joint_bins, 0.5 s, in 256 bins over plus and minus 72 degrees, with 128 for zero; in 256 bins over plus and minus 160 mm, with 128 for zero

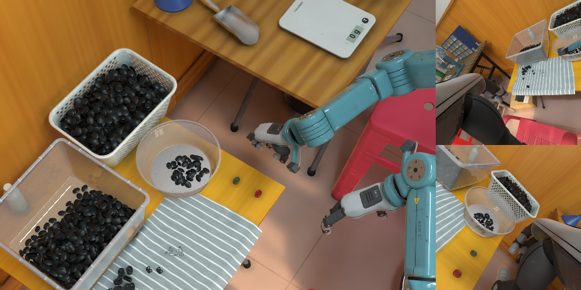R joints 44 34 -34 99 8 -94 73, 581 -325 185, -1 0 -100, 71 -71 -1, 15, tips 17 26 106, 17 69 107, 6 44 74. L joints 91 6 -72 114 44 -115 89, 471 -33 385, 0 0 -100, -100 0 0, 96, tips 15 12 123, 21 -106 124, 4 -106 125. Torso joints 175. Camera 806 519 1743, -6 -50 -87, -98 18 -3

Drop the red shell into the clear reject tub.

132 120 124 117 123 132 129 43 128 128 128 128 128 128 128 128 128 128 128 128 128 128 128 128 255 128 128 128 128 128 128 128 128 128 128
